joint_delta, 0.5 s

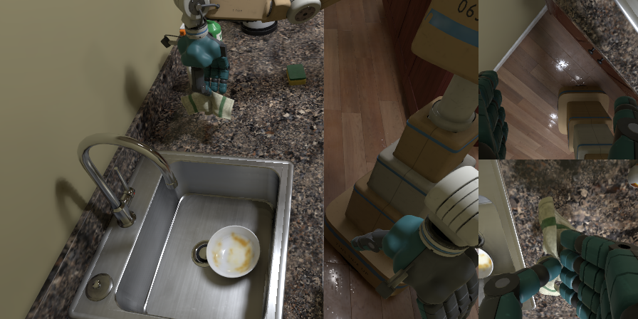R joints 50 38 55 -148 109 -44, 634 -473 1049, 0 0 -100, -80 -60 0, 0, tips 0 -9 176, 43 13 182, 14 13 182, -14 13 182, -43 13 182. L joints 53 15 64 18 -115 99, 653 242 1037, 0 0 -100, 0 -100 0, 156, tips 0 97 180, 43 -93 183, 14 -93 183, -14 -93 183, -43 -93 183. Torso joints 629. Camera 974 258 1650, -32 -56 -77, -81 58 -8

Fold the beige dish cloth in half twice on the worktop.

R439536573551514513500t500509495i500495498m500495498r500494498l500495498 L500500499500501500500
